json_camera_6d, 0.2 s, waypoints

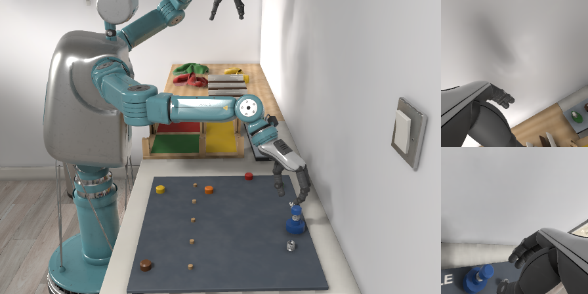R 165 112 1050, 6 93 35, 70 21 -69, 36, tips 15 21 124, 21 72 125, 4 73 125. L 24 -500 1700, 0 91 41, -97 10 -22, 96, tips 15 12 123, 21 -106 124, 4 -106 125. Base. Camera 652, 0 -91 -41
{"right": {"position": [0.165, 0.112, 1.050], "rotation": [0.715, -0.288, 0.638, 0.697, 0.211, -0.686], "gripper": 0.036, "thumb": [0.015, 0.021, 0.124], "index": [0.021, 0.072, 0.125], "middle": [0.004, 0.073, 0.125]}, "left": {"position": [0.024, -0.500, 1.700], "rotation": [0.247, 0.396, -0.885, -0.969, 0.103, -0.225], "gripper": 0.096, "thumb": [0.015, 0.012, 0.123], "index": [0.021, -0.106, 0.124], "middle": [0.004, -0.106, 0.125]}, "base": [0.000, 0.000, 0.000]}

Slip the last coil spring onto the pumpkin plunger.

{"right": {"position": [0.164, 0.135, 1.028], "rotation": [0.732, -0.280, 0.622, 0.678, 0.209, -0.704], "gripper": 0.036, "thumb": [0.016, 0.021, 0.124], "index": [0.021, 0.072, 0.125], "middle": [0.004, 0.073, 0.125]}, "left": {"position": [0.024, -0.499, 1.700], "rotation": [0.248, 0.395, -0.885, -0.969, 0.102, -0.226], "gripper": 0.096, "thumb": [0.015, 0.012, 0.123], "index": [0.021, -0.106, 0.124], "middle": [0.004, -0.106, 0.125]}, "base": [0.000, 0.000, 0.000]}
